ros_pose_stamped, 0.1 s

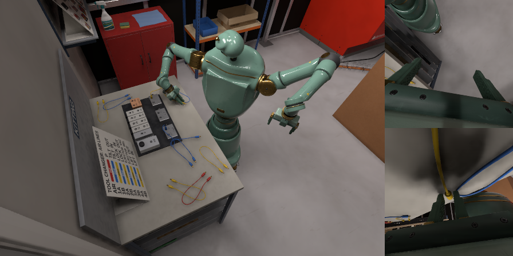R 196 -300 868, -12 69 -72, -98 -18 -2, 20. L 284 392 1118, -14 -3 -99, 1 100 -3, 110. Base. Camera 1112 326 2020, -52 -30 -80, -51 86 0
right_pose: {position: {x: 0.1957, y: -0.3004, z: 0.8682}, orientation: {x: -0.714, y: 0.591, z: 0.284, w: 0.246}}
right_gripper: {position: 0.0197}
left_pose: {position: {x: 0.2836, y: 0.3924, z: 1.1182}, orientation: {x: -0.006, y: -0.997, z: 0.015, w: 0.069}}
left_gripper: {position: 0.1100}
base: {forward: 0.0000, left: 0.0000, turn_left: 0.000}

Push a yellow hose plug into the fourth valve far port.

right_pose: {position: {x: 0.1958, y: -0.3005, z: 0.8654}, orientation: {x: -0.715, y: 0.591, z: 0.282, w: 0.246}}
right_gripper: {position: 0.0196}
left_pose: {position: {x: 0.2836, y: 0.3920, z: 1.1181}, orientation: {x: -0.006, y: -0.997, z: 0.015, w: 0.069}}
base: {forward: 0.0000, left: 0.0001, turn_left: 0.000}
